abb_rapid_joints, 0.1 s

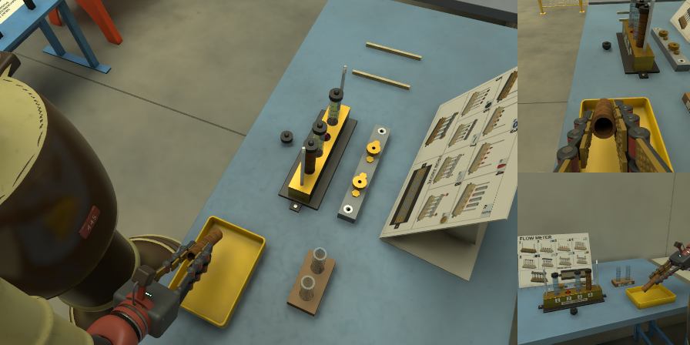R joints 34 18 83 67 61 63 11, 411 5 934, 15 83 -53, 99 -17 1, 23. Torso joints 424. Camera 648 -201 1668, -20 48 -86, 96 28 -7
MoveAbsJ [33.6,18.4,83.4,66.8,60.6,62.8,11.0], vmax, fine, tool0;
g_MoveTo 22.9;
Set_torso [423.7];

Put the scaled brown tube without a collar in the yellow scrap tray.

MoveAbsJ [33.4,20.1,83.4,65.6,60.5,62.0,10.9], vmax, fine, tool0;
g_MoveTo 16.8;
